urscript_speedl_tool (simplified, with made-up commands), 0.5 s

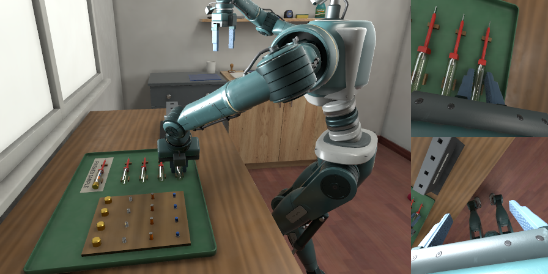R 71 111 1210, 0 100 0, 55 0 84, 110. L -81 421 791, -7 87 50, 99 0 14, 22. Base. Camera 442, 0 38 93, 100 0 0

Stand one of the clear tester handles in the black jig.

right: speedl(in_tool([0.000, 0.000, 0.000, 0.00, 0.00, 0.00]), a=5)
right: rq_move(0)
left: speedl(in_tool([0.011, -0.001, -0.020, 0.00, 0.00, 0.00]), a=5)
left: rq_move(255)
set_base([0.000, 0.000, 0.000])
